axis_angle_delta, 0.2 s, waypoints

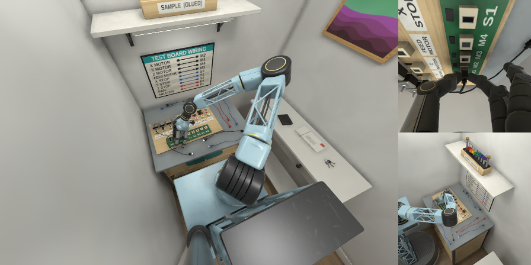R 534 153 67, -7 51 -86, -100 -3 7, 9, tips 0 -17 175, 30 94 176, 0 15 178, -30 95 176. Base. Camera 4 177 900, 50 -20 -84, -37 -93 0

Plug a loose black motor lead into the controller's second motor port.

position: 0.0 0.2 -1.0; rotation: 0.78 -0.29 0.56 0.3; gripper: 0.0; thumb: 0.0 2.2 -1.0; index: 0.0 0.1 0.0; middle: 0.0 -3.6 -2.1
base: 0.0 0.0 0.0
